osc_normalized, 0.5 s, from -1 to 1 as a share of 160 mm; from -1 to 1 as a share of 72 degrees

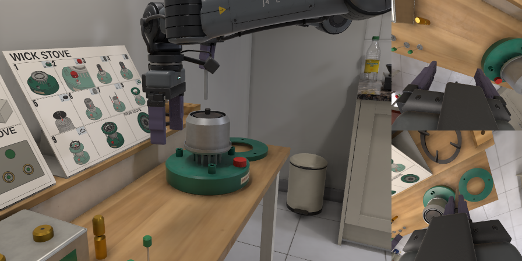R 376 -123 306, 14 -3 -99, -19 -98 1, 11. L 242 290 212, 0 0 -100, 24 -97 0, 94. Base. Camera -135 834 400, 48 -83 -27, -87 -50 0

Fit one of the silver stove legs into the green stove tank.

[-0.472, 0.515, 0.130, 0.006, 0.000, -0.110, 1.00, 0.000, 0.000, 0.000, 0.000, 0.000, 0.000, -1.00, 0.000, 0.000, 0.000]
